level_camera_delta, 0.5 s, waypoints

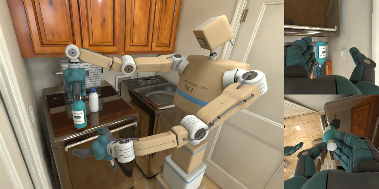R -378 394 810, -1 100 0, -43 -1 90, 24, tips 0 -28 180, 43 22 183, 14 22 183, -14 22 183, -43 22 183. L -230 562 578, -73 42 53, -60 -2 -80, 127, tips 0 78 181, 43 -75 184, 14 -75 184, -14 -75 184, -43 -75 184. Camera 648, 3 41 91, 100 -7 0

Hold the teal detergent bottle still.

R589519323489464498485t500520492i500492498m500490497r500490497l500492498 L499500501500500500501t500501500i500500500m500500500r500500500l500500500
